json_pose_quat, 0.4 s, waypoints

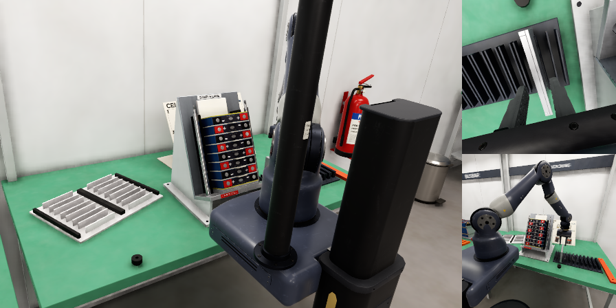R 438 -352 140, 2 0 -100, 0 100 0, 32. Base. Camera -484 636 704, 71 -58 -40, -60 -80 8
{"arm": {"position": [0.438, -0.352, 0.140], "rotation": [0.008, 0.002, 1.000, -0.002], "gripper": 0.032}, "base": [0.000, 0.000, 0.000]}

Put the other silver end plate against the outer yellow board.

{"arm": {"position": [0.438, -0.353, 0.094], "rotation": [-0.001, 0.012, 1.000, 0.001]}}
